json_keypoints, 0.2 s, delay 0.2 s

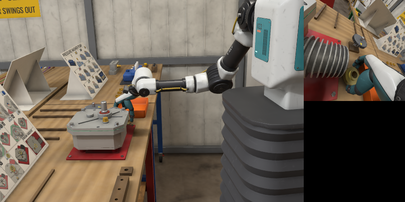R 451 -543 904, 1 0 -100, 79 -62 1, 63, tips 15 8 124, 23 86 125, 6 86 125, -10 42 57, -22 41 52. Base. Camera 446 815 1442, -9 -94 -32, -99 11 -4
{"arm": {"points": [450.4, -542.8, 1024.2, 418.3, -517.4, 903.9, 483.8, -568.8, 904.4], "thumb": [15.1, 7.8, 124.5], "index": [23.5, 85.7, 125.3], "middle": [6.5, 86.2, 125.4], "ring": [-10.0, 42.5, 56.6], "little": [-21.9, 41.3, 51.6]}, "base": [0.0, 0.0, 0.000]}

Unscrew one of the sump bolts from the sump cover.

{"arm": {"points": [449.8, -542.6, 1073.4, 414.9, -515.0, 953.1, 485.9, -570.8, 953.6], "thumb": [15.1, 3.8, 124.5], "index": [23.9, 89.1, 125.2], "middle": [6.5, 89.8, 125.3], "ring": [-10.0, 40.5, 63.6], "little": [-21.8, 40.1, 57.7]}, "base": [-0.1, 0.0, 0.000]}
